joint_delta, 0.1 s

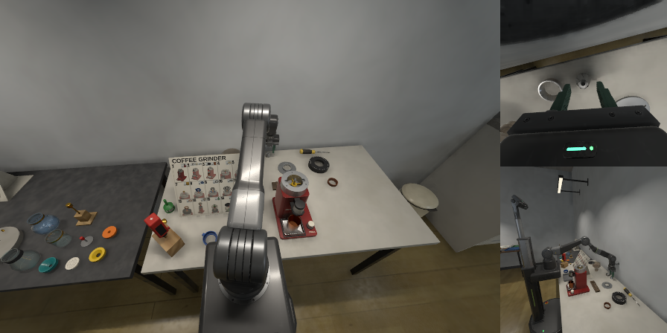R joints 11 81 35 0 61 -3, 768 -199 47, 5 -1 -100, -14 -99 0, 49. Torso joints 535. Base. Camera -87 -8 817, 69 -6 -73, -8 -100 0

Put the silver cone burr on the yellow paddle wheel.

R500516493500490500494 B500500500
